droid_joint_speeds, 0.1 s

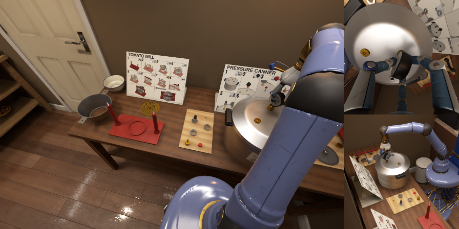R joints 12 29 -14 68 7 83 40, 545 -183 300, 0 0 -100, 42 -91 0, 35, tips 0 -19 146, 24 15 146, -24 17 146. Torso joints 476. Base. Camera 15 167 735, 61 14 -78, 22 -98 0

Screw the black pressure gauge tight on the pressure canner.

[-0.10, 0.02, -0.17, -0.01, 0.08, 0.02, 0.85, 0.86, 0.000, 0.000, 0.000, 0.000, 0.000, 0.000, 0.000, 0.000, 0.000, 0.000, 0.000, 0.000, 0.00]
